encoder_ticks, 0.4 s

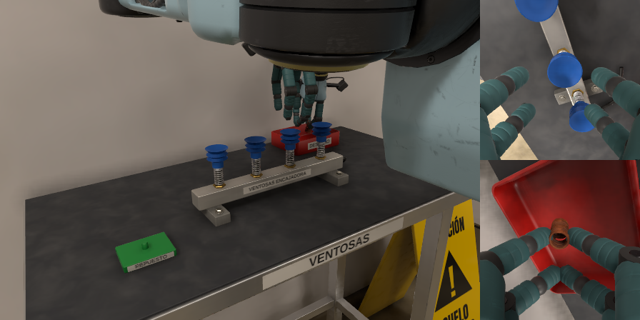R joints 98 24 -125 58 -74 52 51, 667 -217 64, 30 2 -95, -90 34 -28, 10, tips 19 -14 131, 19 13 130, -19 6 127, -19 -6 127. L joints 97 12 -91 88 96 -91 -125, 453 -21 174, 1 0 -100, 94 -34 1, 51, tips 19 34 131, 19 -34 131, -19 -31 131, -19 31 130. Torso joints 709. Base. Camera -96 381 333, 83 -43 -36, -48 -88 -5
3167,2319,623,2709,1201,2640,2633,10,19,-14,131,19,13,130,-19,6,127,-19,-6,127,3146,2188,1015,3045,3137,1015,630,51,19,34,131,19,-34,131,-19,-31,131,-19,31,130,709,0,0,2048

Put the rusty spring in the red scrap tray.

3132,2308,620,2687,1193,2612,2633,0,19,-2,126,19,-5,121,-19,-4,122,-19,4,122,3173,2316,1051,3137,3166,965,600,50,19,33,131,19,-33,131,-19,-32,131,-19,32,131,709,0,0,2048
